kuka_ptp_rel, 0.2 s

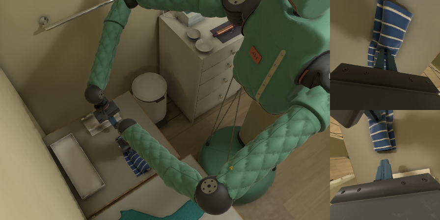R joints 63 59 -87 101 98 -65 -53, 686 -303 859, -16 41 -90, 98 1 -18, 0. L joints 81 9 -113 91 80 -66 -4, 679 -161 828, 0 0 -100, -100 0 0, 7. Torso joints 795. Base. Camera 908 455 2224, -29 -44 -85, -84 55 0

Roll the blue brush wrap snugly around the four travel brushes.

R: GRIP(4.5)
L: PTP_REL {A1 0.02, A2 0.02, A3 0.11, A4 -0.27, A5 0.15, A6 -0.06, A7 -0.34}
L: GRIP(8.7)
